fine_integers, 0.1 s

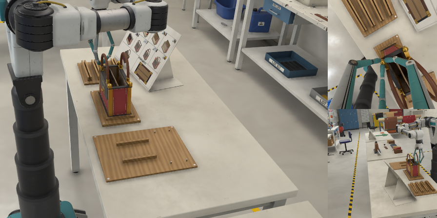R 338 228 170, 1 0 -100, 41 -91 0, 12, tips 0 -12 199, 12 6 199, -10 6 198. Base. Camera -138 -1256 909, 41 75 -53, 90 -43 8
33846,22758,16953,-30715,-6581,-99,1233,0,-1232,19903,1214,647,19867,-1000,592,19849,0,0,0

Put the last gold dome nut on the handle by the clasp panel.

33873,22735,16575,-30715,-6582,-100,0,100,-216,19592,-25,-196,19304,2,-21,19449,-4,-5,-1
